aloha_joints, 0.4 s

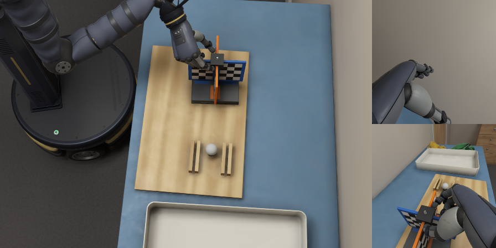R joints 5 13 -15 108 -36 -94 123, 514 -334 162, 62 -13 -77, -20 -98 0, 25, tips 16 19 124, 15 75 126, 6 43 72, -10 41 62, -22 39 56. L joints 1 15 -13 116 32 -19 80, 553 89 355, 46 -88 11, -89 -46 2, 96, tips 15 12 123, 21 -106 124, 4 -106 125, -13 -107 122, -28 -104 102. Torso joints 840. Camera 369 -984 1375, 4 36 -93, 99 -15 -2
[0.009, 0.257, -0.232, 2.030, 0.555, -0.336, 1.395, 1.00, 0.015, 0.012, 0.123, 0.021, -0.106, 0.124, 0.004, -0.106, 0.125, -0.013, -0.107, 0.122, -0.028, -0.104, 0.102, 0.088, 0.230, -0.257, 1.882, -0.636, -1.644, 2.151, 0.26, 0.016, 0.019, 0.124, 0.015, 0.075, 0.126, 0.006, 0.043, 0.072, -0.010, 0.041, 0.062, -0.022, 0.039, 0.056, 0.840]

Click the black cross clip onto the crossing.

[0.010, 0.257, -0.233, 2.029, 0.555, -0.336, 1.395, 1.00, 0.015, 0.012, 0.123, 0.021, -0.106, 0.124, 0.004, -0.106, 0.125, -0.013, -0.107, 0.122, -0.028, -0.104, 0.102, 0.110, 0.228, -0.250, 1.897, -0.632, -1.668, 2.120, 0.26, 0.015, 0.019, 0.124, 0.015, 0.074, 0.126, 0.006, 0.044, 0.074, -0.010, 0.041, 0.065, -0.021, 0.039, 0.057, 0.840]
